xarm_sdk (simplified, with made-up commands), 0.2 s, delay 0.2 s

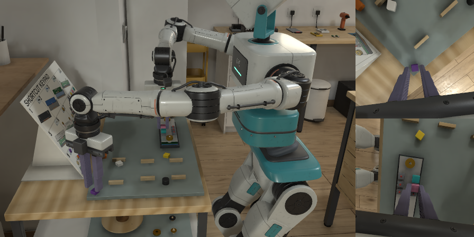R 408 -19 69, 0 0 -100, 100 0 0, 19. L 622 306 43, 0 0 -100, -83 55 0, 26. Base. Camera 460 1183 653, -8 -90 -42, -100 8 1
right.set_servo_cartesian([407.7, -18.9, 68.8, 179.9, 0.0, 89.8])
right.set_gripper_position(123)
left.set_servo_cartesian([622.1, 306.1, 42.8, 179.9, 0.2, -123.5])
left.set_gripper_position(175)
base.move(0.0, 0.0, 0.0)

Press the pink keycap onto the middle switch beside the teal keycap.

right.set_servo_cartesian([406.9, -18.3, 64.3, 179.9, -0.1, 89.8])
right.set_gripper_position(88)
left.set_servo_cartesian([622.0, 305.9, 42.8, 179.9, 0.1, -123.5])
